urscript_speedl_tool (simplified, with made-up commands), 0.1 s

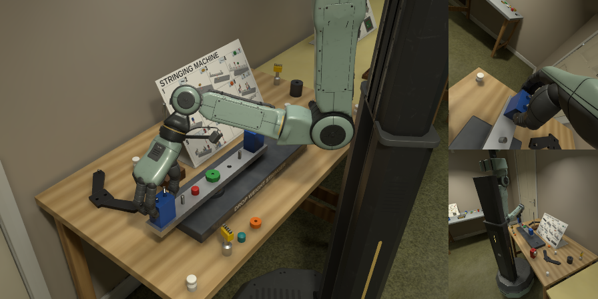R -150 754 803, -1 100 1, -63 0 -78, 48, tips 19 22 148, 31 89 150, 8 89 150, -13 52 67. Base. Camera 895, 0 59 81, 100 -1 0

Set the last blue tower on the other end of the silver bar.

speedl(in_tool([0.000, 0.000, 0.000, 0.00, 0.00, 0.00]), a=5)
rq_move(146)
set_thumb([-0.027, -0.234, 0.046])
set_index([0.010, 0.110, 0.020])
set_middle([0.004, 0.112, 0.033])
set_ring([0.000, 0.000, 0.000])
set_base([0.000, 0.000, 0.00])
